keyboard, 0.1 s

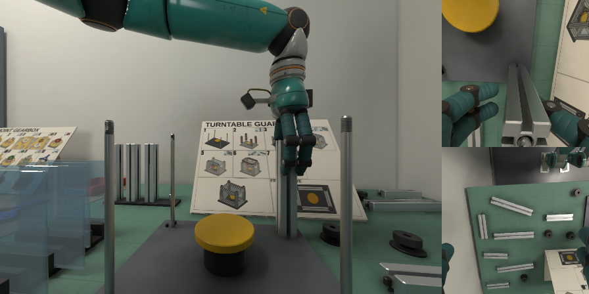R 451 -255 70, 0 100 0, -100 0 10, 126, tips 0 -75 146, 12 74 147, -12 74 147. L 121 32 271, 1 100 2, 9 -2 100, 28, tips 0 20 143, 12 -25 146, -12 -26 146. Base. Head 6 0. Camera 174, 0 0 100, 100 0 0

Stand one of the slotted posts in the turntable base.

L> z36 thumb 0 4 0
